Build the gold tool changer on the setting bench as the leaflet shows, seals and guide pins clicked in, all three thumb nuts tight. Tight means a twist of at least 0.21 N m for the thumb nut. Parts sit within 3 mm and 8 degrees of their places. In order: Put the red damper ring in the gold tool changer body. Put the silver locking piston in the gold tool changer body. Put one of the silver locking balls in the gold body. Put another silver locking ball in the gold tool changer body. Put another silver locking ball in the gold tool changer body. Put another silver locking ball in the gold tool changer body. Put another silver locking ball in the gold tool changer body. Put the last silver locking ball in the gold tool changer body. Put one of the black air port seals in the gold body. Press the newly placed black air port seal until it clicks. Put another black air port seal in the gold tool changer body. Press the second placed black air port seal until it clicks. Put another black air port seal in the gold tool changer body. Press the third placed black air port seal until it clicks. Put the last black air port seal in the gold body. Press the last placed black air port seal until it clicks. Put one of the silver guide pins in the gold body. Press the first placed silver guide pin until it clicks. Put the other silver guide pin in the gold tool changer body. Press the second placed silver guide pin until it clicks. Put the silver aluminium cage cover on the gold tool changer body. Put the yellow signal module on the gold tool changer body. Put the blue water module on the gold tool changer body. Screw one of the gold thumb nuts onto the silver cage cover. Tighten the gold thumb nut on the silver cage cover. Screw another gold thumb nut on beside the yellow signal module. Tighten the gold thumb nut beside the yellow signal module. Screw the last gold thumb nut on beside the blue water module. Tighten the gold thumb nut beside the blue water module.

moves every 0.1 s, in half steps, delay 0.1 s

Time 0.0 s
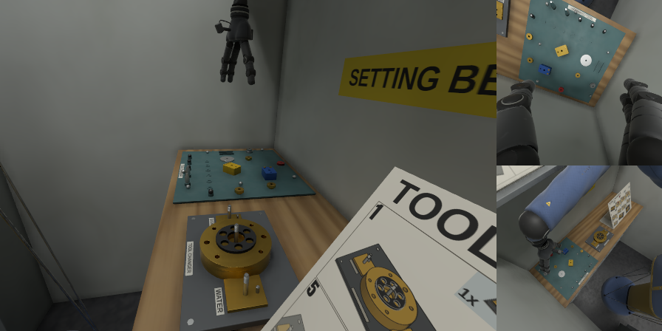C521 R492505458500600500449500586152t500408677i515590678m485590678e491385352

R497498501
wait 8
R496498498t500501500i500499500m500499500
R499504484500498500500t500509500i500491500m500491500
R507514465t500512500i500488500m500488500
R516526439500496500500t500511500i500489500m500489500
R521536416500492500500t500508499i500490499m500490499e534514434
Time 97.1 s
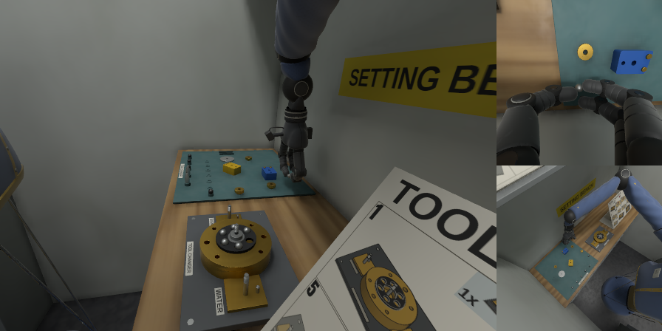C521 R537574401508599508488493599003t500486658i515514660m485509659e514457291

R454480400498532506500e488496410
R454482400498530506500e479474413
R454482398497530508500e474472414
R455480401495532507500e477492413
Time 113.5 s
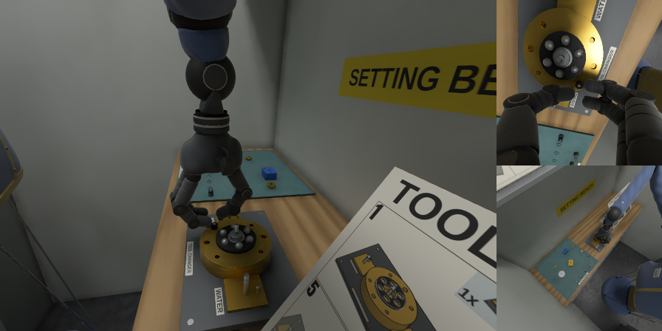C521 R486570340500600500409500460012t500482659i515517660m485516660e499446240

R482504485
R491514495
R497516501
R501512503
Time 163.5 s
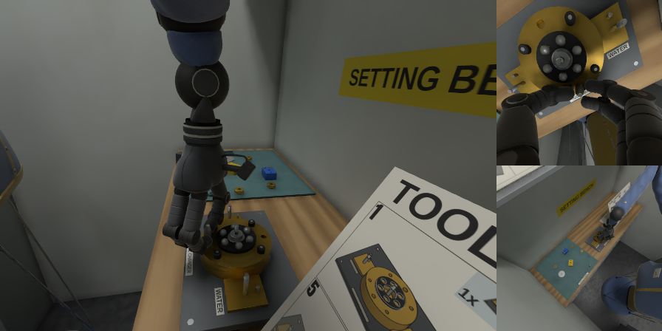C521 R484573329500600494464495407013t500481658i515518661m485515659e496448234

Rm500501501
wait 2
R497480501503500499500e489496479
R496462501506500500500e477494464
R495452496507500498500
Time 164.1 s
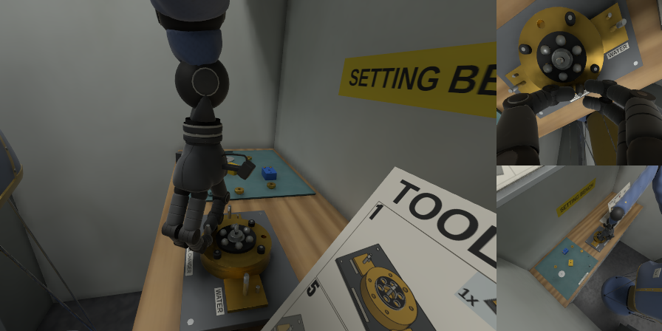C521 R484571329500600495464496407013t500482658i515517660m485517660e496447233

R496454492507500498500
R501472485
R503496475
R502510484
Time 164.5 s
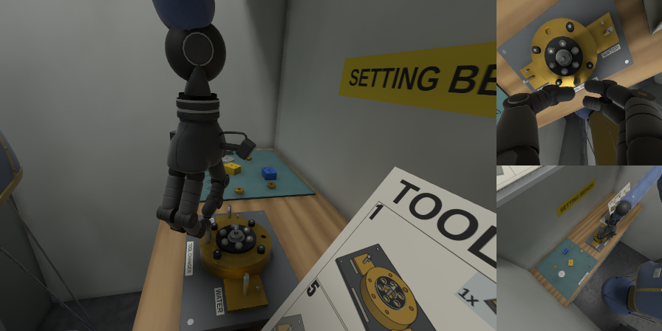C521 R484563327501600500464501407013t500482658i515517660m485517660e490447224

R499514496
R496514505
R495514507
R496516505
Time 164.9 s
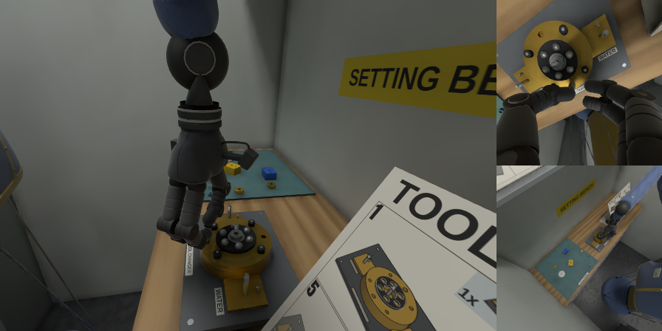C521 R485566325500600500464500407012t500482657i515517660m485517660e490450222

R497518501t500498503e504508501
R497520501t500497504
R496522501t500496506
R496516499t500494507
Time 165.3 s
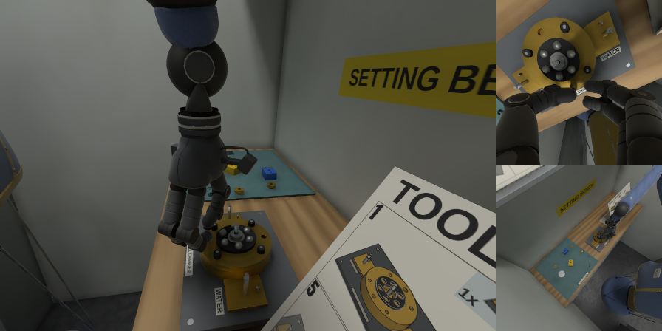C521 R485568326501600500464501407010t500485654i515517660m485517660e491450224

hold
Rt500491509
Rt500490510
Rt500489511
R497506497t500488512
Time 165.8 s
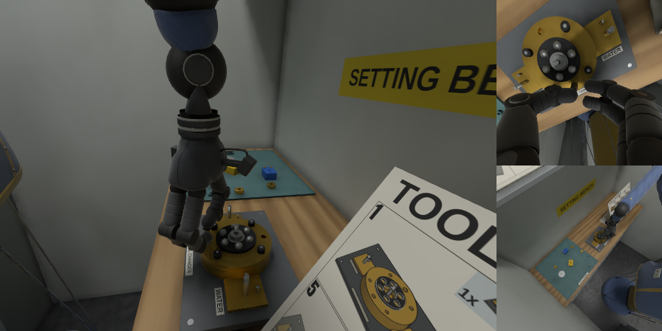C521 R485568326501600501464501407009t500486653i515517660m485517660e491451223

R496498494t500488512
R494494493t500487511
R495490492
R495480496t500490507
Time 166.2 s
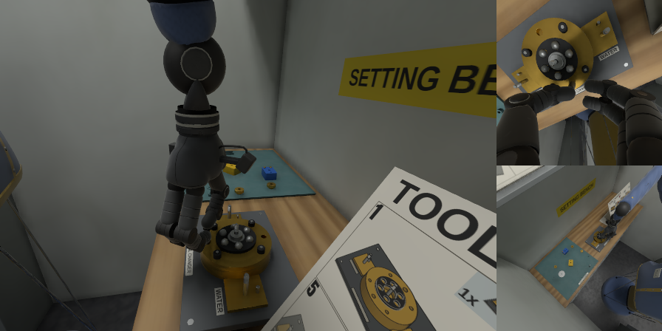C521 R484567325501600501464501407013t500481660i515517660m485517660e490451222

R493468506497502501500t500491504i500502500m500502500
R486464533498512499500t500499499e506466530
R475468561498522499500t500506494i500501500e520452563
R469482584500530500500t500508493e531454590
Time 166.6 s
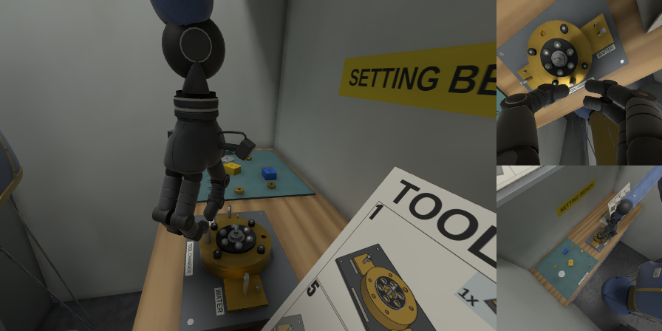C521 R483561327501600500461501408024t500472666i515518660m485518660e490446224

R466496598500534500500e538462606
R466504598499534502500e538472610
R466506598502536501500e532480610
R466504598502536501500e528484610
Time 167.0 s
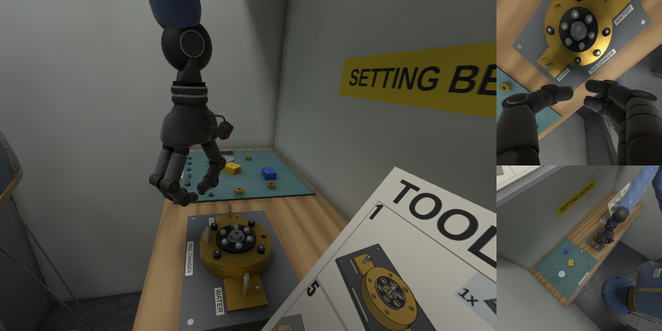C521 R476560347501600499440499420017t500479659i515518660m485519660e498436250

R466504598502536501500e525490607
R465506600502536501500e520494608
R467508601502536501500e516498608
R467508601503534499500e513502605
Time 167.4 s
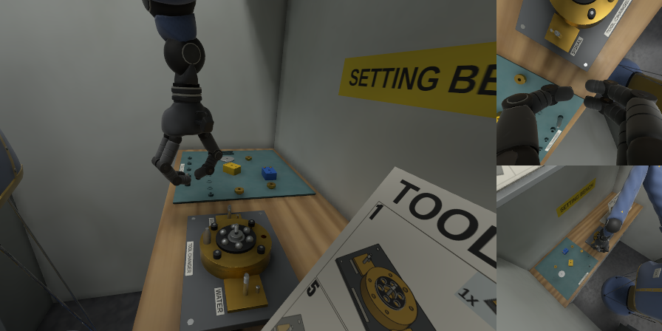C521 R469562368500600498420499440017t500479659i515518660m485519660e502431277

R466506598503536499500e508506601
R467508595502534501500e505512596
R470510589502532501500e504514589
R474514576503526499500e502516575
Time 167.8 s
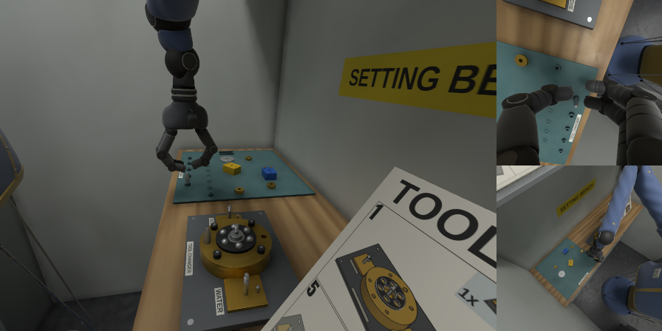C521 R462564390500600498407500463017t500479659i515518660m485519660e503431302

R479518558503520499500e502518558
R486520538502514501500e503518537
R493518519502508501500e506520517
R495514507
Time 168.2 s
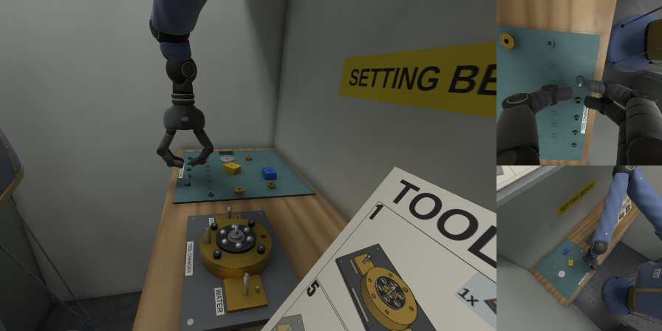C521 R458568403500600499402500478017t500479659i515518660m485519660e503433317

R497508503
hold
hold
hold
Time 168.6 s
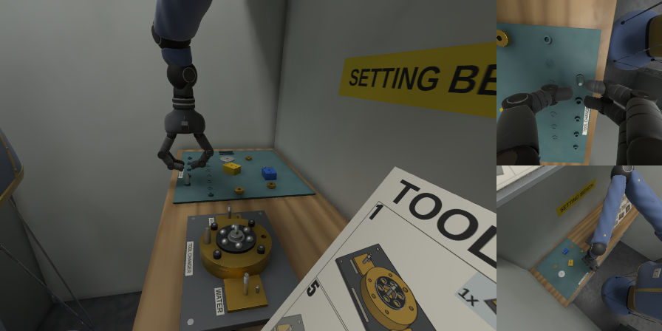C521 R458570404500600500402500480017t500479659i515518660m485519660e503436319

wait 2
R496512501
R494528500
R496536501
R497536501
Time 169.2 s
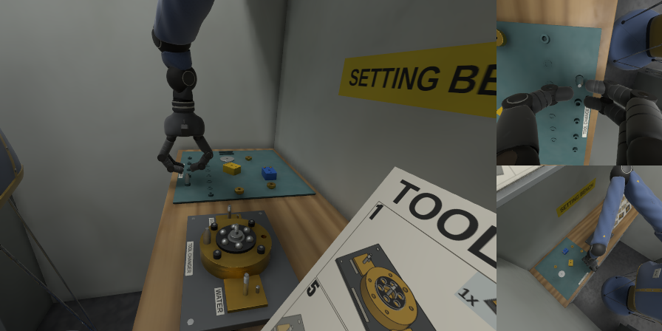C521 R457573404500600500402500479017t500479659i515518660m485519660e504438320

R497528501
R496518501
R496508499
hold
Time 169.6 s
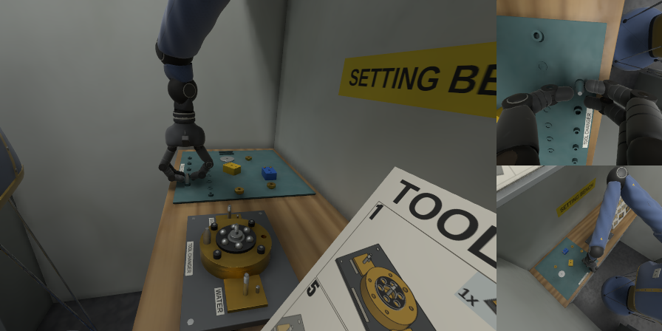C521 R457580404500600500402500480017t500479659i515518660m485519660e506443322

R497498501
Rt500504500i500496500m500496500
Ri500495500m500495500
Rt500504500i500495500m500495500
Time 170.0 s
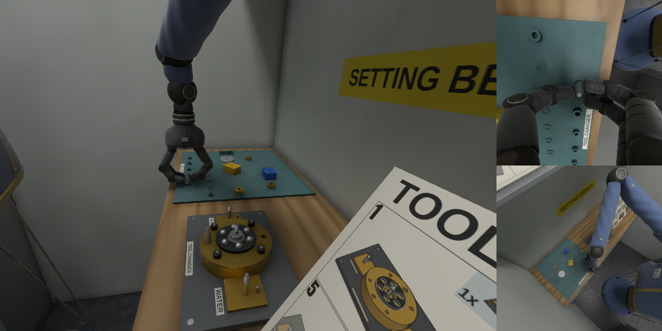C521 R457581404500600500402500480013t500481659i515517660m485517660e506443322

Rt500504500i500495500m500495500
Rt500499500i500499500m500495500
Rm500495500
Ri500501500m500495500
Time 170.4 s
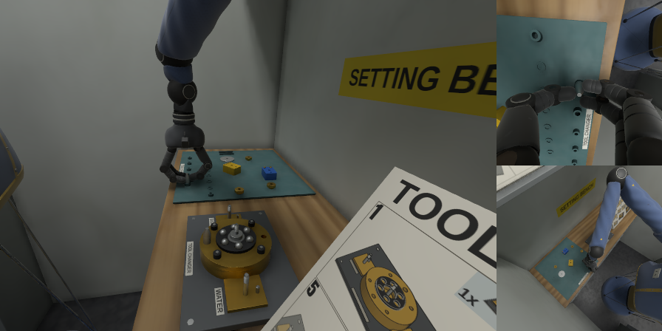C521 R457581404500600500402500480007t500483659i515514661m485511660e506443322

Rt500503498i500498499m500500499
Rt500504498i500497499m500500499
Ri500496499
Rt500503499
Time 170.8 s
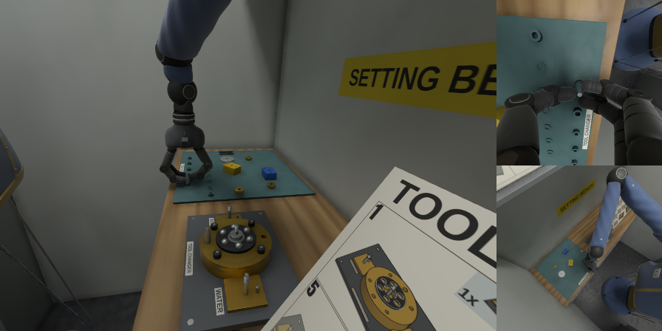C521 R457581404500600500402500480005t500484658i515514660m485509660e506443322

hold
hold
R497488501e498490495
R498476499
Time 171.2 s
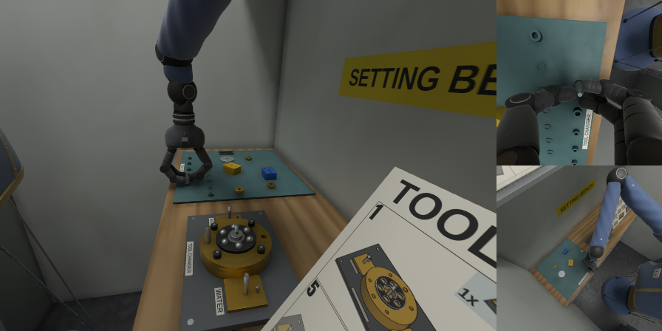C521 R457580404500600500402500480004t500484658i515513661m485509660e506443322

R503464491501506498500
R515458478500518500500
R537458452500538500500
R557464425500556500500e509492388
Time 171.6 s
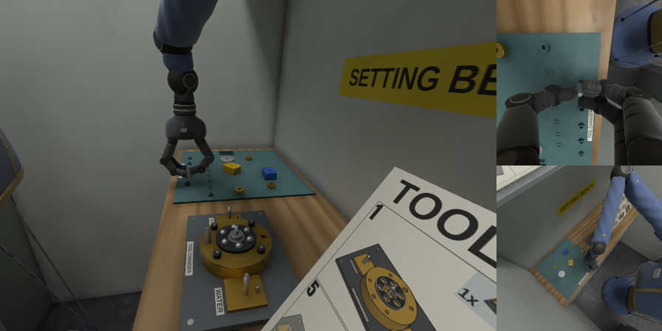C521 R460573400500600500401500489004t500484658i515513661m485509660e505438317

R570472408500568500500e507500370
R572478407500572500500e504510367
R572484407498572499500e500516372
R575484406498574499500e494518372
